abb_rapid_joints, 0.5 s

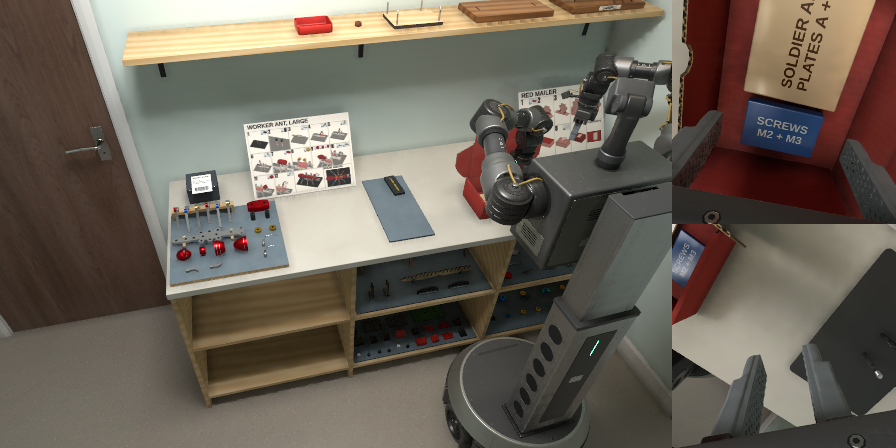R joints 123 41 -120 100 -74 26 -80, 530 -325 1048, 0 10 -100, 72 -69 -7, 30. L joints 98 -15 -108 74 -72 12 88, 487 -91 895, 1 0 -100, 100 -4 1, 92. Torso joints 719. Base. Camera -801 983 2037, 72 -20 -66, -27 -96 0
T_ROB_R: MoveAbsJ [123.1,41.5,-120.2,99.7,-74.0,25.9,-79.7], vmax, fine, tool0;
T_ROB_R: g_MoveTo 30.0;
T_ROB_L: MoveAbsJ [97.5,-15.4,-108.2,74.4,-72.3,11.7,88.4], vmax, fine, tool0;
T_ROB_L: g_MoveTo 92.2;
Set_torso [719.2];
Set_base [0.0,0.0,0.0];

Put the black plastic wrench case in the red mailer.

T_ROB_R: MoveAbsJ [123.0,41.5,-120.2,99.8,-73.9,25.8,-79.7], vmax, fine, tool0;
T_ROB_L: MoveAbsJ [103.9,-1.3,-110.2,94.7,-68.8,12.0,98.3], vmax, fine, tool0;
T_ROB_L: g_MoveTo 83.2;
Set_torso [720.4];
